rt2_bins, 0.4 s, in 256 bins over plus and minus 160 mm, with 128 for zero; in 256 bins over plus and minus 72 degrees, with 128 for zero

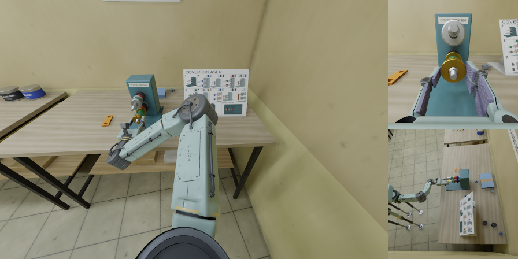R 847 169 92, 99 -15 0, -15 -99 0, 53. Base. Head -12 40. Camera 239 -17 504, 75 -15 -64, -20 -98 0

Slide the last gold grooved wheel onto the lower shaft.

0 136 127 128 128 128 128 169 128 128 128 128 128
